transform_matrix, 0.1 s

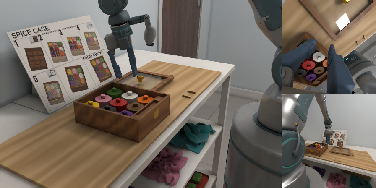R 519 127 921, -16 -17 -97, -68 -70 23, 38. Base. Camera -175 806 1270, 63 -66 -41, -72 -69 0
matrix: 0.716 -0.679 -0.160 0.519 -0.698 -0.696 -0.167 0.127 0.002 0.232 -0.973 0.921; gripper: 0.038
base: 0.000 0.000 0.000

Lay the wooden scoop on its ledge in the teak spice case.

matrix: 0.592 -0.785 -0.181 0.528 -0.806 -0.577 -0.134 0.116 0.001 0.226 -0.974 0.921
